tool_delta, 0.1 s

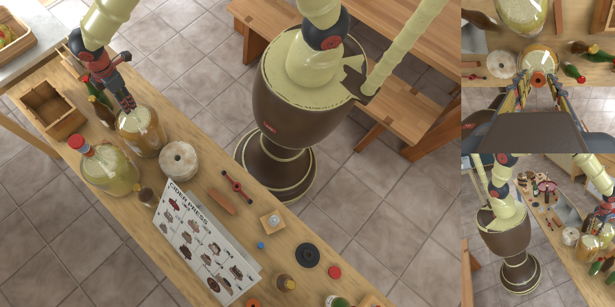R -362 870 526, 0 100 0, -74 0 67, 43. Base. Camera 1191, 0 93 36, 100 0 0

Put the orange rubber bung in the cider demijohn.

R500500500500500500499 B500500500
